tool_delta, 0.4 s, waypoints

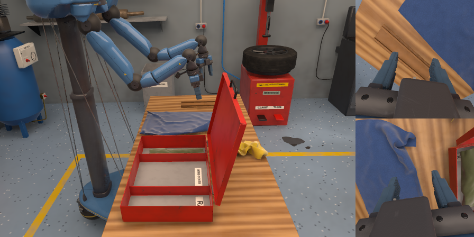R 92 574 1406, 21 98 0, -3 0 -100, 61. L 164 566 1714, 15 99 -1, -87 13 -48, 60. Base. Camera 834, -2 45 89, 100 4 0

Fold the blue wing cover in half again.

R501500501500500500501 L501500501 B550497500
